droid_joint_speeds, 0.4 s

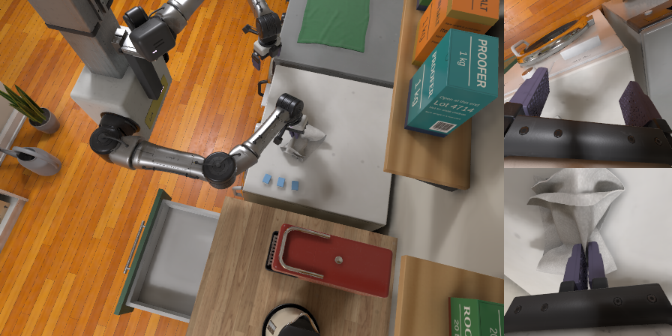R joints 90 5 -90 70 75 -87 -15, 628 36 907, 26 -5 -96, -95 17 -26, 6. L joints 119 60 -113 118 104 -86 19, 445 298 972, 0 0 -100, 57 82 0, 94. Torso joints 370. Base. Camera 598 -535 2036, -8 32 -94, 97 24 0

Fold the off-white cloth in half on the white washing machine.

[-0.06, -0.20, 0.02, -0.37, 0.00, -0.09, 0.36, 0.93, 0.00, 0.00, 0.00, 0.00, 0.00, 0.00, 0.00, 0.00, 0.000, 0.000, 0.000, 0.000]
